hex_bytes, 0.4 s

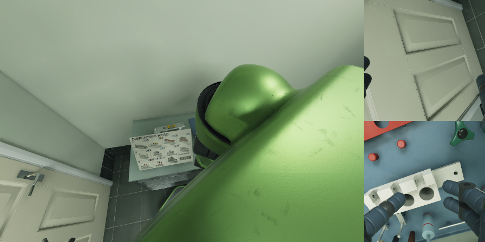R 314 836 517, 0 100 0, -100 0 3, 46, tips 0 -32 145, 12 30 147, -12 31 146. L -572 808 -162, -65 71 28, 65 71 -27, 126, tips 0 75 145, 12 -74 147, -12 -74 147. Base. Head -52 55. Camera 991, 0 82 57, 100 0 0

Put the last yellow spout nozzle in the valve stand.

8FA4098377E88047BAA3F800800800800800800800800800800800800800800800000800800800800800800800800800800800800800800
